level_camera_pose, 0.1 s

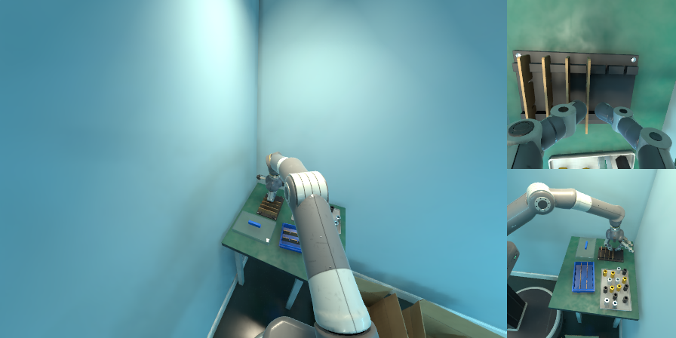R 119 766 709, 4 100 7, 40 -8 91, 9, tips 0 -18 176, 30 119 162, 0 15 178, -30 123 159. Base. Camera 1637, 0 62 79, 100 0 0
R530691427504600507540492591009t500500500i500500500m500500500r500500500 B500500500

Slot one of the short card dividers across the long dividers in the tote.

R530693427503600507540492591010i500503497m500500501r500502497
